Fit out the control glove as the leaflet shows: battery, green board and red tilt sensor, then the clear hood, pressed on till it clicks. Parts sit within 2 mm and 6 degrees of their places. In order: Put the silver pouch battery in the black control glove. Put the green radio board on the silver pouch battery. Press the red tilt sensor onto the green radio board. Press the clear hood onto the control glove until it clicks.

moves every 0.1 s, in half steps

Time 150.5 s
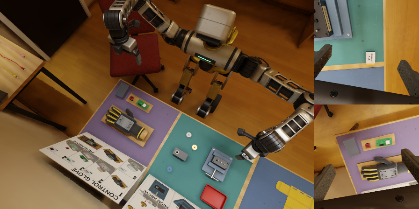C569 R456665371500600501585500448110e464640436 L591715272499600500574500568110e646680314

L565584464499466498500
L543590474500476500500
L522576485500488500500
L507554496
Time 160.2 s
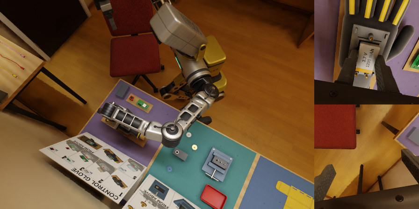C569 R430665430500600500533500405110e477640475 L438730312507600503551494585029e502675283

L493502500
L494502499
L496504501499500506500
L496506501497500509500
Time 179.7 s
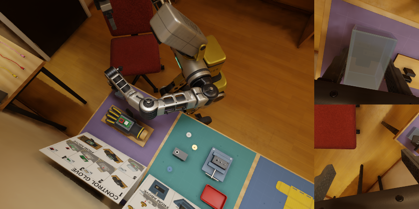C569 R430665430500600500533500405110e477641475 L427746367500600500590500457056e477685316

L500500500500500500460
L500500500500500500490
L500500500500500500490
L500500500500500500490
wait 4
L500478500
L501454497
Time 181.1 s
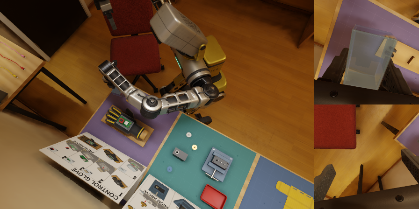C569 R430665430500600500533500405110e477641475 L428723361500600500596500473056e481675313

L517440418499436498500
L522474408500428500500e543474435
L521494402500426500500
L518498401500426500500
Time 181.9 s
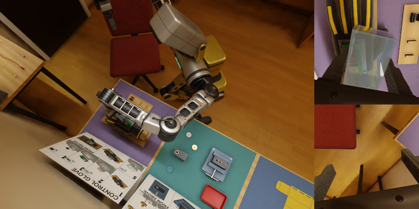C569 R430665430500600500533500405110e477641475 L436718320500600501569500572056e499670288

L514508435500448500500
L509510456499466498500
L503508476497482499500
hold
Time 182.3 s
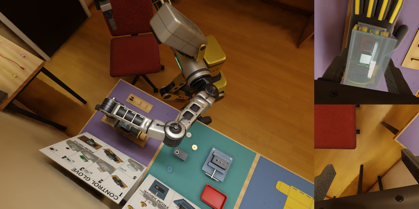C569 R430665430500600500533500405110e477641475 L438720312500600500551500586056e504671283

L500500500
hold
L500502500
L503514501502502499500
L503528501500504500500e502506496
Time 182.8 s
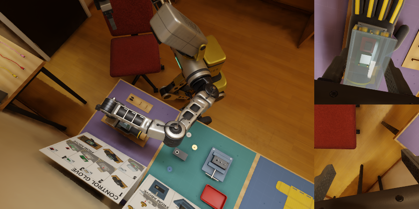C569 R430665430500600500533500405110e477641475 L438721312500600500551500586056e504671283

L502534499e501506494
L501530502
L500520500
L498510501
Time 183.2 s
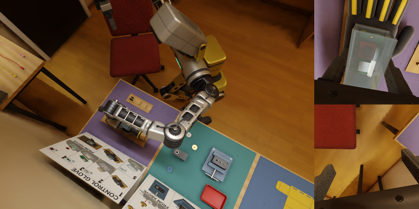C569 R430665430500600500533500405110e477640475 L438727312500600500553500585056e504673282

L500502500
L501502497
L503502498
L503502501
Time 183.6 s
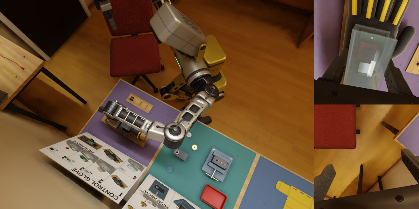C569 R430665430500600500533500405110e477640475 L438728312500600500552500585056e504673282

L503504501
L500508500
L500510500
hold
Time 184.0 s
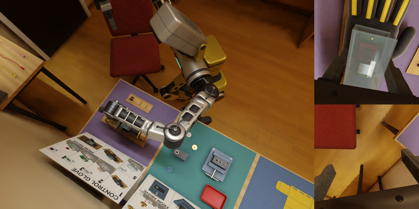C569 R430665430500600500533500405110e477640475 L438728312500600500552500585056e504673282

L501502502
L501496502
L501494502
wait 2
L500498500500500500500
hold
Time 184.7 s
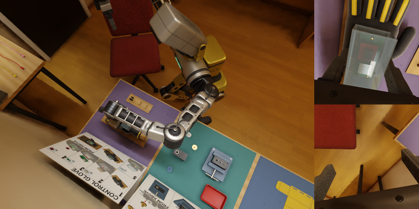C569 R430665430500600500533500405110e477640475 L438728312500600500552500585056e504673282

hold
hold
L501500502500500500521
hold
L500500500
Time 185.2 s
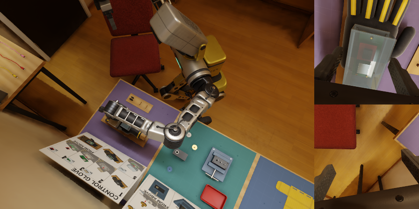C569 R430665430500600500533500405110e477640475 L438728312500600500552500585077e504673282

hold
L500494500
L503478501
L501456502
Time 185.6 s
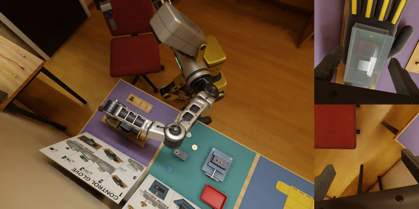C569 R430665430500600500533500405110e477640475 L439725312500600500552500585077e504673282

L498436501
L497424502
L499414503
L504412509
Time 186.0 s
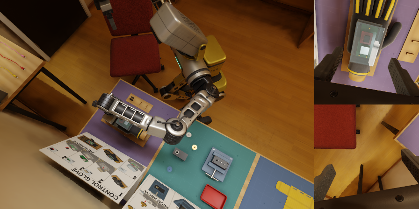C569 R430665430500600500533500405110e477640475 L438708313500600500552500585077e505667285

L509422520
L512442528
L512472535
L511494531
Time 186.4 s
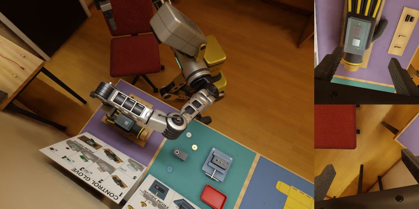C569 R430665430500600500533500405110e477640475 L441698319500600500552500585077e504661289

L507502517
hold
hold
hold
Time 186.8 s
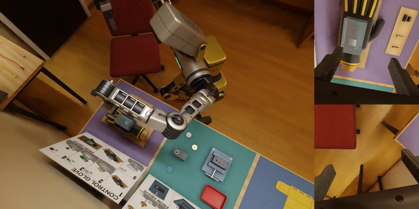C569 R430665430500600500533500405110e477640475 L441698320500600500552500585077e504661289

hold
hold
hold
hold
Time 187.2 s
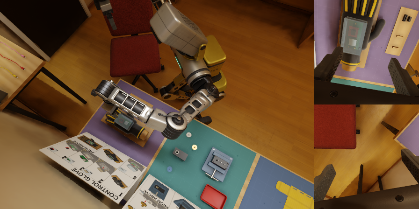C569 R430665430500600500533500405110e477640475 L441698320500600500552500585077e504661289

done
